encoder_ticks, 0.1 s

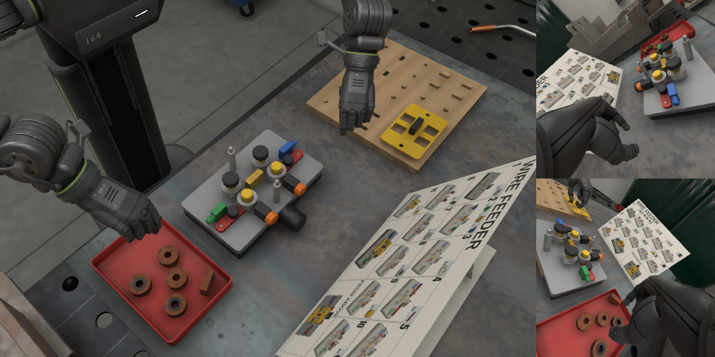R joints 119 66 -120 113 87 -47 21, 517 -242 162, 0 1 -100, 88 48 0, 24, tips 13 14 105, 13 64 105, 5 37 62, -8 34 56, -18 33 50. L joints 100 49 -109 88 110 -44 -22, 585 186 117, 0 1 -100, -60 80 1, 13, tips 12 -21 104, 13 -57 105, 6 -36 63, -9 -34 55, -18 -33 50. Torso joints 706. Base. Camera 905 -339 778, -41 40 -82, 70 71 0
3402,2798,678,3339,3039,1517,2283,24,13,14,105,13,64,105,5,37,62,-8,34,56,-18,33,50,3189,2604,810,3054,3302,1544,1798,13,12,-21,104,13,-57,105,6,-36,63,-9,-34,55,-18,-33,50,706,0,0,2048

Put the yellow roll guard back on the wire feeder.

3400,2796,678,3338,3037,1519,2285,24,13,14,105,13,64,105,5,37,62,-8,34,55,-17,32,49,3209,2622,773,3038,3236,1576,1937,13,12,-21,104,12,-58,105,6,-36,63,-9,-34,55,-18,-33,50,707,0,0,2048
